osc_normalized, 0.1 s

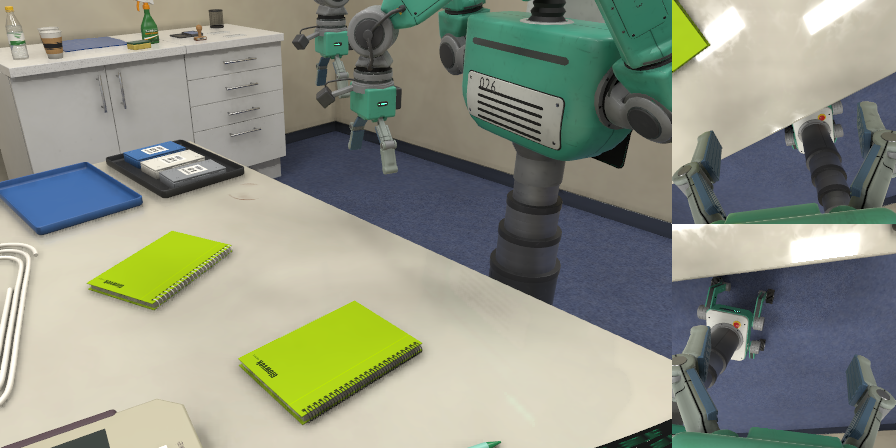R 392 -267 239, 0 0 -100, 0 -100 0, 116. L 466 85 200, 0 0 -100, 0 -100 0, 116. Base. Camera 895 938 546, -35 -83 -44, -92 39 -1

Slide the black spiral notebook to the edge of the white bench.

[-0.012, 0.060, -0.042, 0.062, -0.007, -0.015, -0.91, 0.024, 0.031, -0.014, 0.000, 0.000, 0.000, -1.00, 0.000, 0.000, 0.000]
